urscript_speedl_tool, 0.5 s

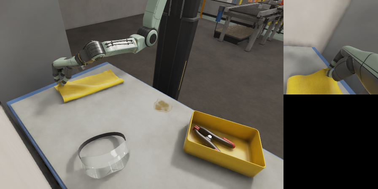R -392 480 656, -36 93 -8, -93 -34 17, 0, tips 20 45 149, 22 66 151, 8 53 78, -13 50 70. Camera 525, 3 64 77, 100 -5 0

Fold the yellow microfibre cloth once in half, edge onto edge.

speedl(in_tool([0.004, 0.021, -0.036, 0.00, 0.00, 0.00]), a=5)
rq_move(247)
set_thumb([-0.001, -0.019, 0.003])
set_index([-0.001, 0.020, 0.002])
set_middle([0.000, -0.001, 0.015])
set_ring([0.000, -0.002, 0.013])
